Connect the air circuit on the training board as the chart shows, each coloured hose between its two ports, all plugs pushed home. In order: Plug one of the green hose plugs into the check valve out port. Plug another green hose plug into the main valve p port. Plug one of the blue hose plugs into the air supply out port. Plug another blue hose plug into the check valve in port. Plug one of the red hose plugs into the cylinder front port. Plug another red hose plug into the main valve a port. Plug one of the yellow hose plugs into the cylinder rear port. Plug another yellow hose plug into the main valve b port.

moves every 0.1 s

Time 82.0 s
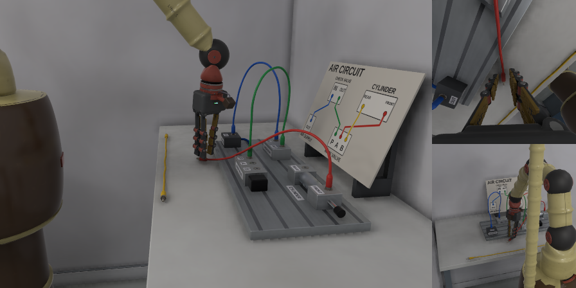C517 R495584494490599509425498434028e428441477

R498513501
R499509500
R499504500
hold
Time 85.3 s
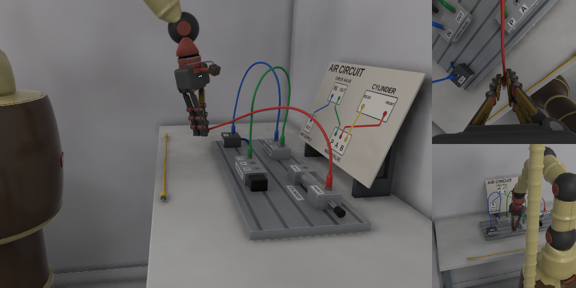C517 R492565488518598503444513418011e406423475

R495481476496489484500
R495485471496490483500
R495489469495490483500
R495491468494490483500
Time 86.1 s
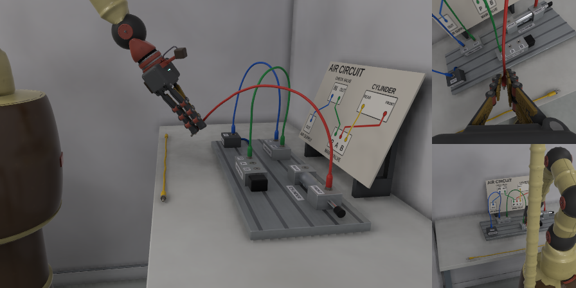C517 R490557467560580498475516404011e384419467

R502500464494499481500
R506501465494500481500e508515491
R513500471493496483500e520515489
R518502478491492485500e529516487
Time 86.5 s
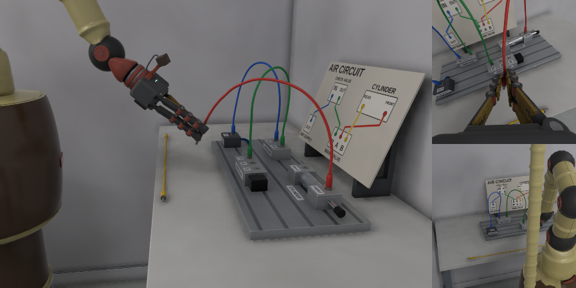C517 R492558454578562494483513402011e387424463

R524503487491489486500e534518486
R524504494492487486500e533521485
R524502500494485486500
R522501502497485487500
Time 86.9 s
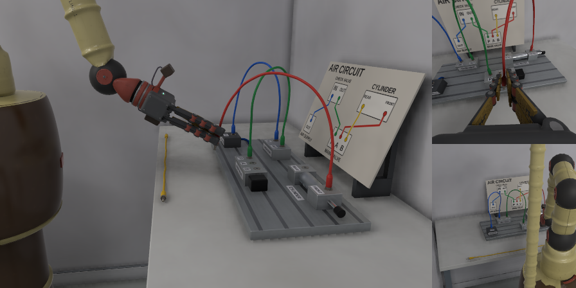C517 R503559450588547503502503400011e399432457

R521500503498484487500
R521500504498484487500
R528505507499488490500
R536508509499493494500e532527494
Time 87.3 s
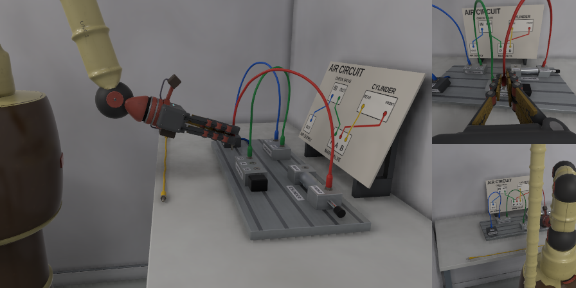C517 R512560452593532520522498402011e407443450

R534513509499497497500
R524516507
R511511504
R503503501
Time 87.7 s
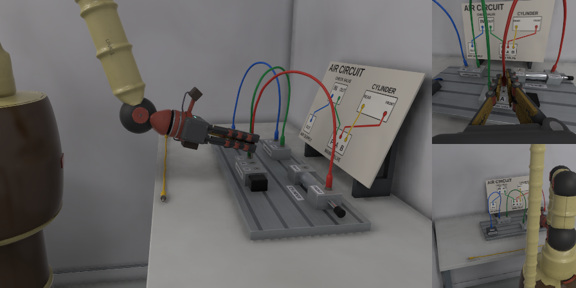C517 R523566454593529523525497403011e416450450

hold
hold
hold
hold
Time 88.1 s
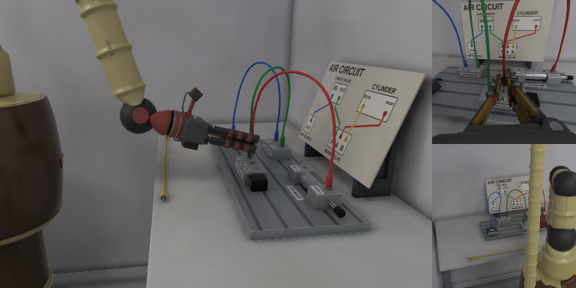C517 R523566454593529522524497403011e416451450

hold
R499498501
hold
R499498501
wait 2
R500500501
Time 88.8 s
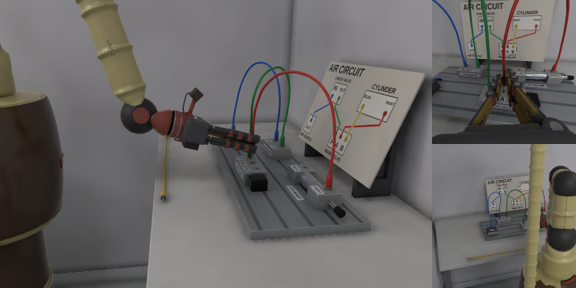C517 R523566455593530522524497403011e416451450

R500502502
R501503503
R500503502
R499503501
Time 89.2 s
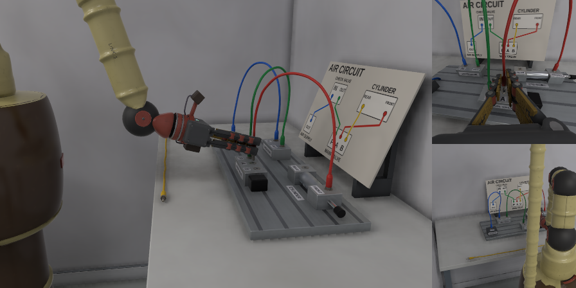C517 R524568455593529523524497403011e417452450

R498503500
R499503500
R499504501
R498505501
